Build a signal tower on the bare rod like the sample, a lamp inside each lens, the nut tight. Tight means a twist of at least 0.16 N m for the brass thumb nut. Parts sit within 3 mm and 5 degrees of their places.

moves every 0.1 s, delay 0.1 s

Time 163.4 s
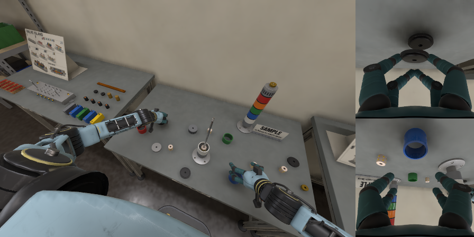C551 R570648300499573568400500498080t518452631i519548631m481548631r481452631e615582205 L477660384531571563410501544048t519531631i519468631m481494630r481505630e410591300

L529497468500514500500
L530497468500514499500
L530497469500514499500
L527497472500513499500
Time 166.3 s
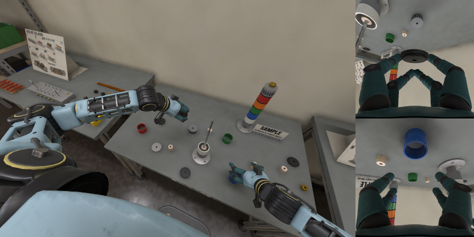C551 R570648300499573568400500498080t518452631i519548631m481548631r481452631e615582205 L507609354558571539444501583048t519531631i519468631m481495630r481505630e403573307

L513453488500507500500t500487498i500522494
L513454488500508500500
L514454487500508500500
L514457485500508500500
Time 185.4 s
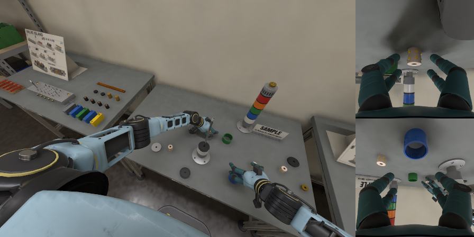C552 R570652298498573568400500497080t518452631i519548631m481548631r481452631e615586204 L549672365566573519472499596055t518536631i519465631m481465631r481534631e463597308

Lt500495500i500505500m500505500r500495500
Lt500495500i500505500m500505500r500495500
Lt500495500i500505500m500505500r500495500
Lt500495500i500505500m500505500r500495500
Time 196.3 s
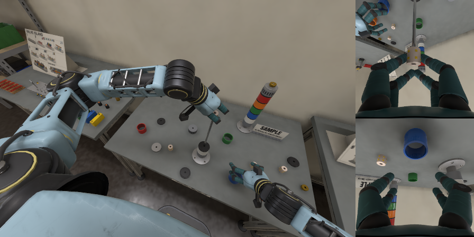C551 R570648300499573568400500498080t518452631i519548631m481548631r481452631e615582205 L534584329562574526460501592018t518515631i519481631m481494630r481505630e426560324

L499504499
L499504499
L499503499
L499503499
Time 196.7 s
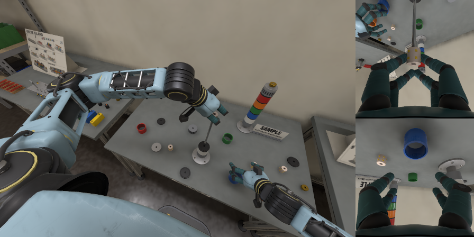C551 R570648300499573568400500498080t518452631i519548631m481548631r481452631e615582205 L534586329562574526460501592018t518515631i519481631m481494630r481505630e426561324

L499504499
L499504499
L500504499
L500504499
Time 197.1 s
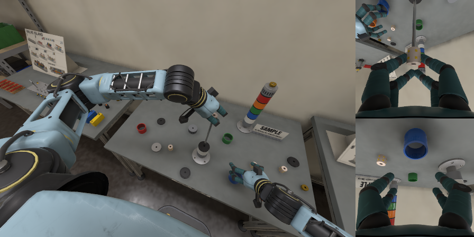C551 R570648300499573568400500498080t518452631i519548631m481548631r481452631e615582205 L534587329562574526460501592018t518515631i519481631m481494630r481505630e426562324

L499504499
L499504499
L498504499
L499504500
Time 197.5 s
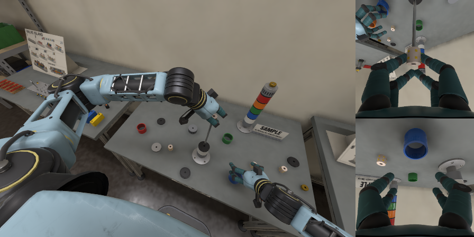C551 R570648300499573568400500498080t518452631i519548631m481548631r481452631e615582205 L534589329562574526460501592018t518515631i519481631m481494630r481505630e426562324

L499504500
L499504500
L499504500
hold
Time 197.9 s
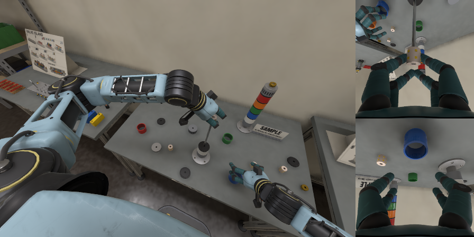C551 R570648300499573568400500498080t518452631i519548631m481548631r481452631e615582205 L534590329562574526460501592018t518515631i519481631m481494630r481505630e425563324

hold
Lt500490496i500520492
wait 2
L499501499
L499503499
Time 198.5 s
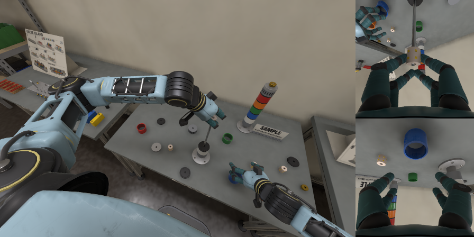C551 R570648300499573568400500498080t518452631i519548631m481548631r481452631e615582205 L534591329562574526460501592018t518515631i519481631m481494630r481505630e425563324

L499508499
L498513499
L499517499
L499519499500500500500
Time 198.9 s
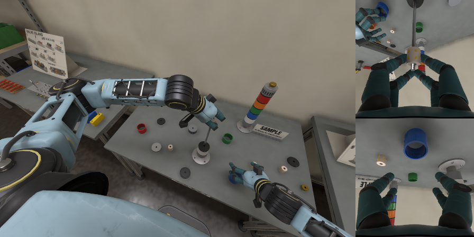C551 R570648300499573568400500498080t518452631i519548631m481548631r481452631e615582205 L534595329562574526460501592018t518515630i519481631m481494630r481505630e425565323

L499520499
L499520499
L499520500
L499520500
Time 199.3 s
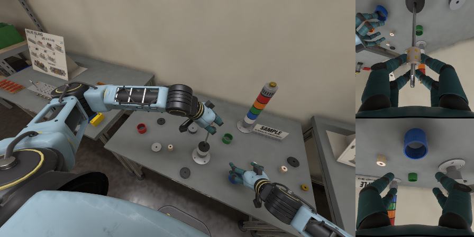C551 R570648300499573568400500498080t518452631i519548631m481548631r481452631e615582205 L534602329562574526460501592018t518515631i519481631m481494630r481505630e424568322

L499520500
L498520499
L498520499
L498520499
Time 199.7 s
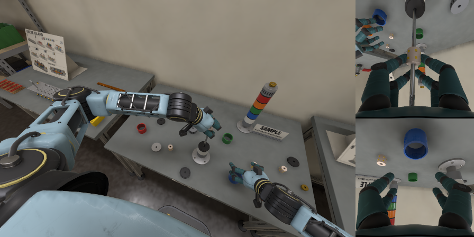C551 R570648300499573568400500498080t518452631i519548631m481548631r481452631e615582205 L534608329562574526460501592018t518515630i519481631m481494630r481505630e424571321

L499520499
L499520500
L499521500
L499521499
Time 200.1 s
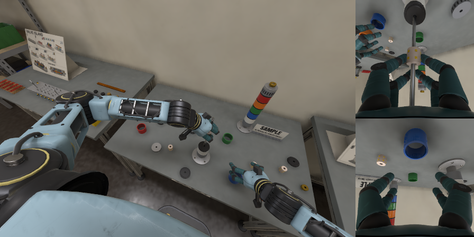C551 R570648300499573568400500498080t518452631i519548631m481548631r481452631e615582205 L534615329562574526460501592018t518515630i519481631m481494630r481505630e424574320

L498521499
L498520498
L498520498
L498520499
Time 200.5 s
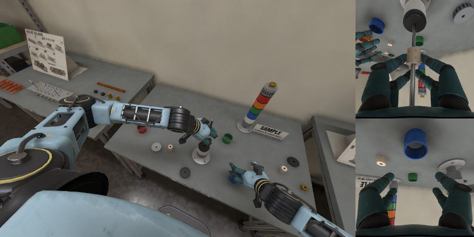C551 R570648300499573568400500498080t518452631i519548631m481548631r481452631e615582205 L534621329562574526460501592018t518515630i519481631m481494630r481505630e424576319

L498520499
L498520500
L499520500
L499520500
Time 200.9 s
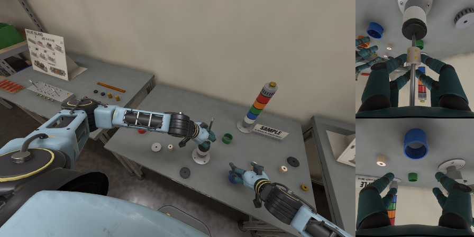C551 R570648300499573568400500498080t518452631i519548631m481548631r481452631e615582205 L534629329562574526460501592018t518515630i519481631m481494630r481505630e424579317

L499519500
L499517499
L499513499
L499509499
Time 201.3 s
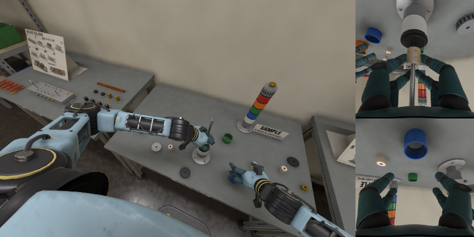C551 R570648300499573568400500498080t518452631i519548631m481548631r481452631e615582205 L534635329562574526460501592018t518515630i519481631m481494630r481505630e425582316

hold
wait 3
L499500500
L499501500
L499502500
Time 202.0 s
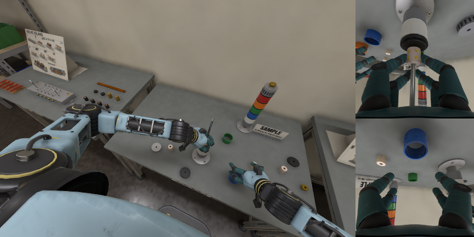C551 R570648300499573568400500498080t518452631i519548631m481548631r481452631e615582205 L534636329562574526460501592018t518515630i519481631m481494630r481505630e425582316

L499503499
hold
L498502499
L498502499
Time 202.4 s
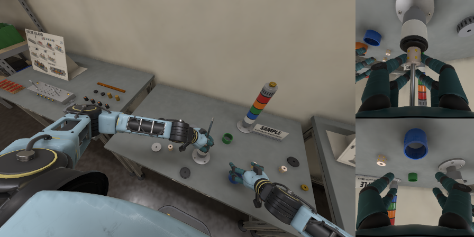C551 R570648300499573568400500498080t518452631i519548631m481548631r481452631e615582205 L534638329562574526460501592018t518515630i519481631m481494630r481505630e425583316

L498502499
L499503499
L499503499
L499499499
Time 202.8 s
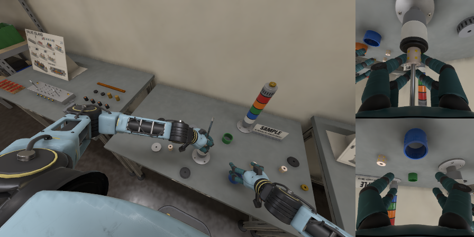C551 R570648300499573568400500498080t518452631i519548631m481548631r481452631e615582205 L534638329562574526460501592018t518515630i519481630m481494630r481505630e425583316

hold
hold
hold
hold
hold
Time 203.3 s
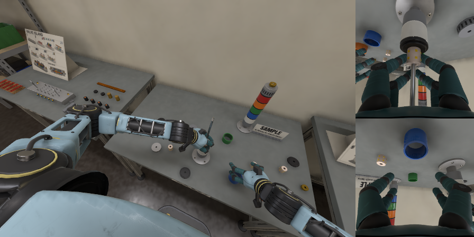C551 R570648300499573568400500498080t518452631i519548631m481548631r481452631e615582205 L534638328562574526460501592018t518515631i519481630m481494630r481505630e425583316

hold
Lt500493498i499514495m500512494r500488494
Lt500498500i500504499m500504499r500496499
Lt500501500i500499500m500499500r500501500
Lt500503500i500497500m500497500r500503500
L499500500t500505500i500495500m500494500r500506500
Lt500519500i500481500m500476500r500524500
Lt500528500i500471500m500465501r500535501
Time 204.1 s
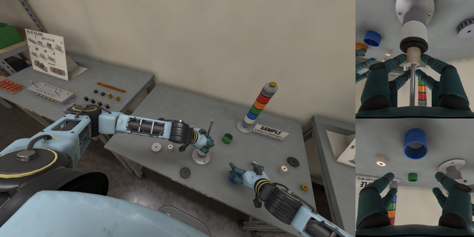C551 R570648300499573568400500498080t518452631i519548631m481548631r481452631e615582205 L534638329562574526460501592028t518520631i519476631m481489631r481510631e425583316

Lt500525500i500474500m500467500r500534500
Lt500514499i500487499m500478499
Li500497500
Li500501500
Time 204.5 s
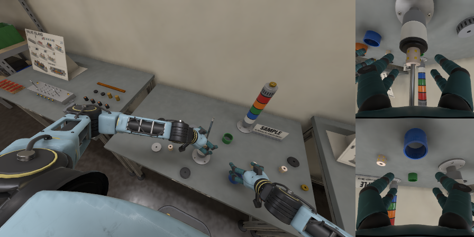C551 R570648300499573568400500498080t518452631i519548631m481548631r481452631e615582205 L534638329562574526460501592081t518548631i519451631m481454631r481546631e425583316

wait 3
L496499498
L492498496
L485497493
L478496490
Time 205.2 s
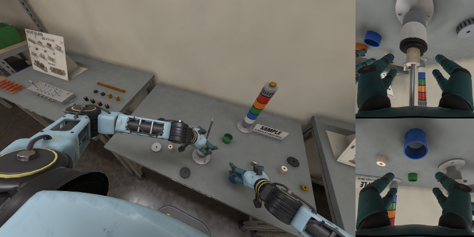C551 R570648300499573568400500498080t518452631i519548631m481548631r481452631e615582205 L533638328562574526460501592080t518548631i519452631m481452631r481547631e424583316

L470496486
L463496485
L459498491500498500500
L458501500500495500500
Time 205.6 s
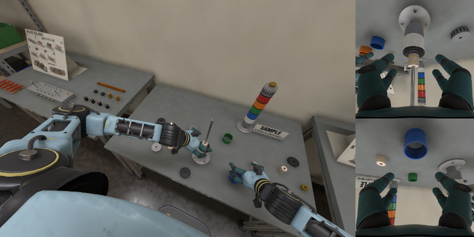C551 R570648300499573568400500498080t518452631i519548631m481548631r481452631e615582205 L523636324562574526460501592080t518548631i519452631m481452631r481547631e412579311

L462504514500493500500
L467507525500492500500
L471509534500491500500
L473510537500491500500
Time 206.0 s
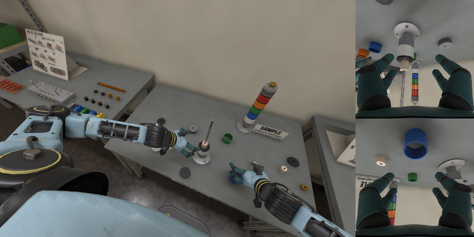C551 R570648300499573568400500498080t518452631i519548631m481548631r481452631e615582206 L512637328560574530454501589080t518548631i519452631m481452631r481547631e406575308

L474511539501491500500
L475510538501491500500
L476510538501490500500
L476509539501490500500
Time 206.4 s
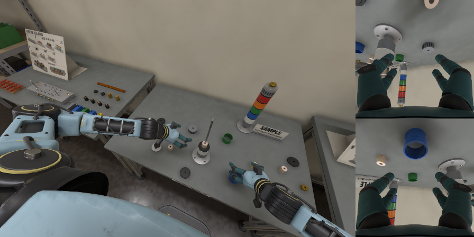C551 R570648300499573568400500498080t518452631i519548631m481548631r481452631e615582205 L502641342557574537444501583080t518548631i519452631m481452631r481547631e402572306

L476510539501490500500
L475510539501491500500
L475510538500491500500
L475510538500491501500
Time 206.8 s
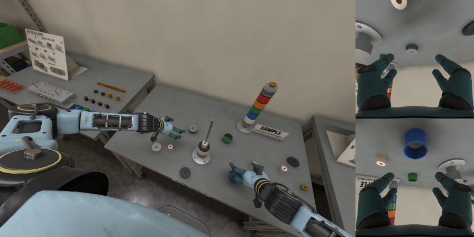C551 R570648300499573568400500498080t518452631i519548631m481548631r481452631e615582205 L495645354553573543437501577080t518548631i519452631m481452631r481547631e401572306

L475510538501491500500
L476510538501491500500
L476510538501490500500
L476510537501490500500
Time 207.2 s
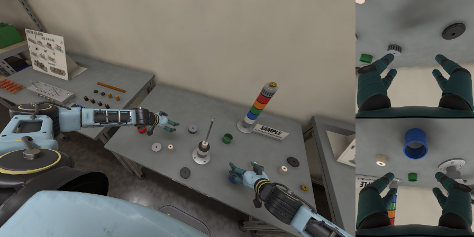C551 R570648300499573568400500498080t518452631i519548631m481548631r481452631e615582205 L486649369548573548428501570080t518548631i519452631m481452631r481547631e403572307

L476510536501490500500
L476509535501491500500
L478507531501492501500
L482506527501493501500
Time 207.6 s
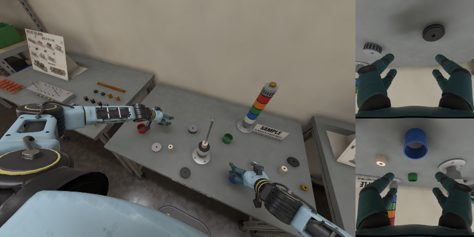C551 R570648300499573568400500498080t518452631i519548631m481548631r481452631e615582205 L478652381542573554421500562080t518548631i519452631m481452631r481547631e405573308

L487504520
L492503513500496500500
L496501507
hold
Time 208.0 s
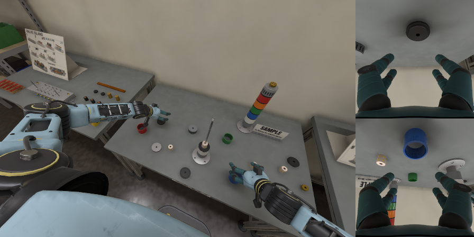C551 R570648300499573568400500498080t518452631i519548631m481548631r481452631e615582205 L474654388539573556418500557080t518548631i519452631m481452631r481547631e407574310

hold
hold
hold
R500501499
R500504499
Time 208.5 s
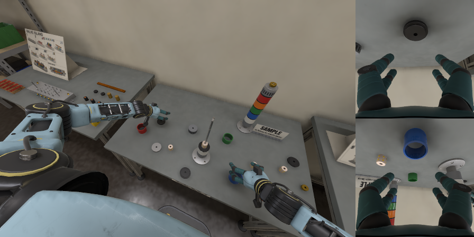C551 R570648300499573568400500498080t518452631i519548631m481548631r481452631e615582205 L474654389538573556417500556080t518548631i519452631m481452631r481547631e407574310

R500508499
R500512499
R500516499
R500519498
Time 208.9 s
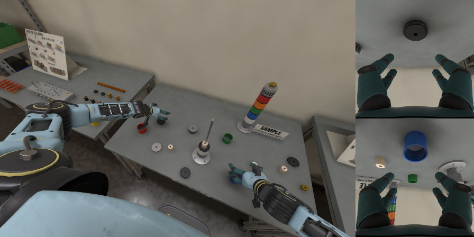C551 R571651300499573568400500498080t518452631i519548631m481548631r481452631e614584205 L474654389538573556417500556080t518548631i519452631m481452631r481547631e407574310

R500520498
R500520498
R500521498
R500520499
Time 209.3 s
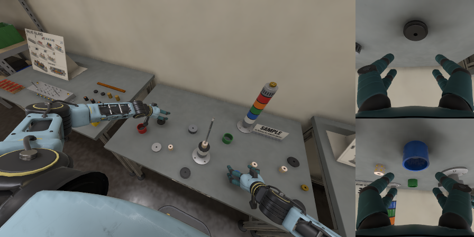C551 R570657300499573568400500498080t518452631i519548631m481548631r481452631e613586206 L474654389538573556417500556080t518548631i519452631m481452631r481547631e407574310

R500518499
R500516499
R500512499
R500508499
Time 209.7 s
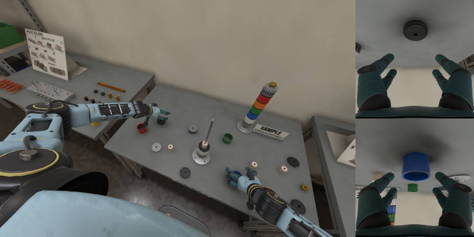C551 R570664300499573568400500498080t518452631i519548631m481548631r481452631e611590206 L474654389538573556417500556080t518548631i519452631m481452631r481547631e407574310

R500505499
R500502499
hold
hold
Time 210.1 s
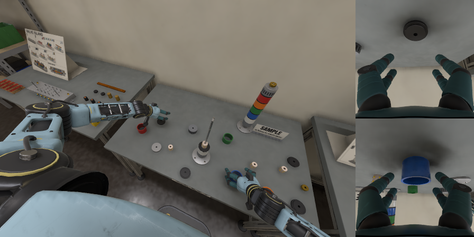C551 R571665300499573568400500498080t518452631i519548631m481548631r481452631e610590206 L474654389538573556417500556080t518548631i519452631m481452631r481547631e407574310

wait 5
R499500499
R498500500
hold
R498500500
R499500499
hold
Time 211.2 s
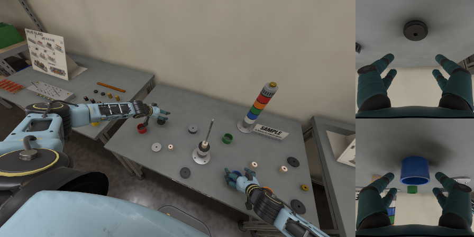C551 R570665300499573568400500498080t518452631i519548631m481548631r481452631e610591207 L474654389538573556417500556080t518548631i519452631m481452631r481547631e407574310

hold
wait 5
Rt500505500i500496500m500496500r500504500
hold
Rt500505500i500496500m500496500r500504500
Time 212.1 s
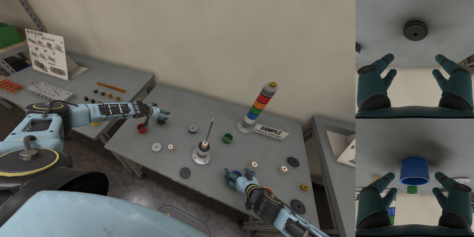C551 R570665300499573568400500498075t518454631i519546631m481546631r481454631e610591207 L474654389538573556417500556080t518548631i519452631m481452631r481547631e407574310

Rt500505500i500496500m500496500r500504500
Rt500505500i500496500m500496500r500504500
Rt500505500i500496500m500496500r500504500
Rt500505500i500495500m500496500r500504500
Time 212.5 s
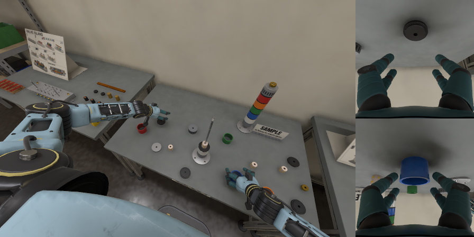C551 R570665300499573568400500498065t518461631i519542631m481542631r481458631e610591207 L474654389538573556417500556080t518548631i519452631m481452631r481547631e407574310

Rt500505500i500495500m500495500r500505500
Rt500505500i500495500
Rt500505500i500495500m500495500r500505500
Rt500505500i500495500m500495500r500505500
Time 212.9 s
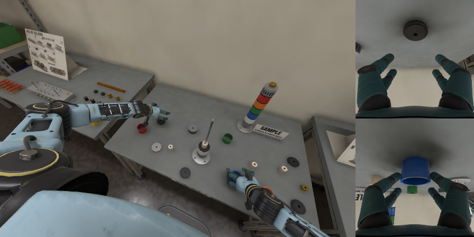C551 R570665300499573568400500498054t518466631i519537631m481537631r481463631e610591207 L474654389538573556417500556080t518548631i519452631m481452631r481547631e407574310

Rt501500500i500500499m500495500r500505500
Rt500499500m500495500r500505500
Rm500495500r500505500
Rm500494500r500506500
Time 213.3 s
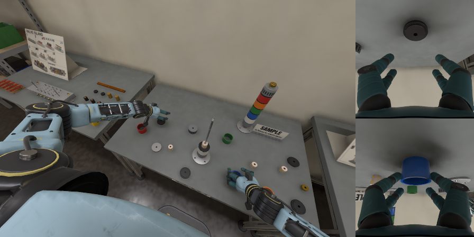C551 R570665300499573568400500498054t519467631i519537631m481531631r481469631e610591207 L474654389538573556417500556080t518548631i519452631m481452631r481547631e407574310

Ri500500501m500494500r500506500
Rm500494500r500506500
Rm500494500r500506500
Rm500494500r500506500
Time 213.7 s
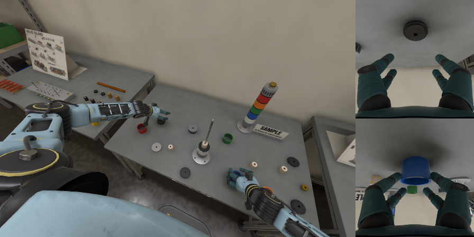C551 R570665300499573568400500498055t518467631i519538631m481525631r481475631e610591207 L474654389538573556417500556080t518548631i519452631m481452631r481547631e407574310

Rm500494500r500506500
Rm500494500r500506500
Rm500494500r500506500
Rm500494500r500506500
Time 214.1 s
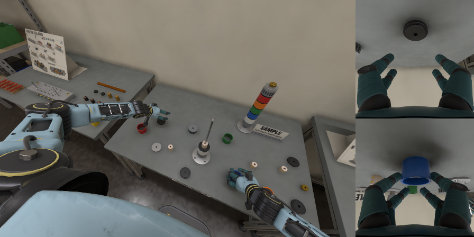C551 R570665300499573568400500498055t518467631i519538631m481517631r481483631e610591207 L474654389538573556417500556080t518548631i519452631m481452631r481547631e407574310

Rm500494500r500506500
Rm500494500r500506500
Rm500494500r500506500
Rm500494500r500506500
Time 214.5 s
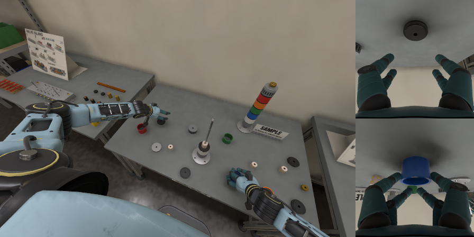C551 R570665300499573568400500498055t518467631i519538632m481511632r481489632e610591207 L474654389538573556417500556080t518548631i519452631m481452631r481547631e407574310

Rm500494500r500506500
Rt500504499i500494499m500495497r500505497
Rt500510498i500485498m500488494r500512494
Rt500501500i500499500m500498499r500502499
Rt500505499i500492499m500491497r500509497
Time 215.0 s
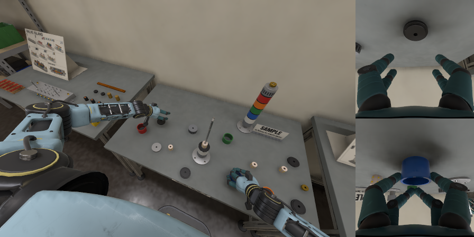C551 R570665300499573568400500498051t518468631i519536631m481506631r481494631e610591207 L474654389538573556417500556080t518548631i519452631m481452631r481547631e407574310

Rt500510498i500484497m500485493r500515493
Rt500514497i500479496m500480489r500520489
Ri500479496
Rm500480489r500520489
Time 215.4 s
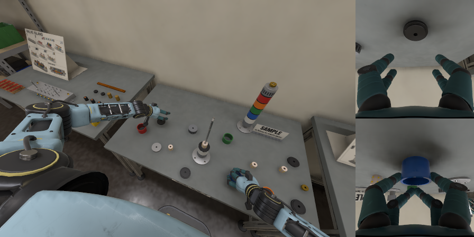C551 R570665300499573568400500498049t518469630i519535631m481505631r481495631e610591207 L474654389538573556417500556080t518548631i519452631m481452631r481547631e407574310

Ri500479496
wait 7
R500497499
R500493499
R500485499
R500476500
R499465501500499500500
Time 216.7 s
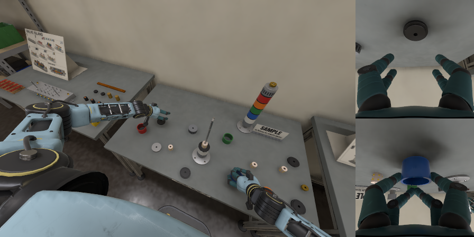C551 R570662300499573568400500498049t518469630i519535631m481505631r481495631e611589206 L474654389538573556417500556080t518548631i519452631m481452631r481547631e407574310

R498457503500498500500
R495453505500496500500
R494452508500496500500
R493453512500495500500
